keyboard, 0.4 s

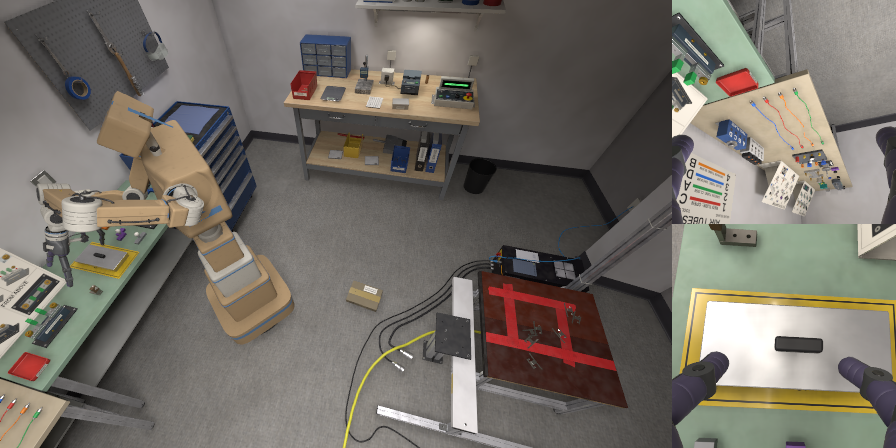R -1288 1209 885, -12 86 -49, -97 -1 22, 79, tips 0 -48 146, 0 47 147. L -1028 913 528, -31 82 -47, 83 0 -55, 126, tips 0 75 146, 0 -74 147. Base. Camera 1673, -3 78 62, 100 4 0

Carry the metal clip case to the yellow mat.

R> d26 r30 w17 thumb 0 -1 0 L> w1
